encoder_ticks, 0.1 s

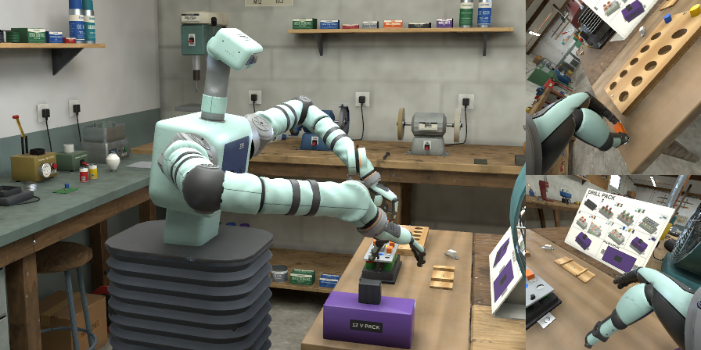R joints 64 78 -60 100 -95 43 -159, 559 -233 98, -9 50 -86, 99 17 0, 81, tips 13 -10 103, 18 89 104, 3 90 105. L joints 59 100 -74 122 61 -42 72, 454 378 25, 0 -1 -100, -100 4 0, 9, tips 13 -23 105, 13 -52 106, 5 -37 56. Torso joints 228. Base. Camera 727 -1658 542, -31 93 -18, 95 31 0
2779,2931,1370,3184,971,2535,243,81,13,-10,103,18,89,104,3,90,105,2714,3183,1202,3435,2738,1573,2872,9,13,-23,105,13,-52,106,5,-37,56,228,0,0,2048

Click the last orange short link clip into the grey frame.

2778,2931,1370,3184,971,2535,243,81,13,-10,103,18,89,104,3,90,105,2733,3203,1210,3448,2784,1560,2848,0,14,-40,100,15,-35,100,5,-37,55,228,0,0,2048
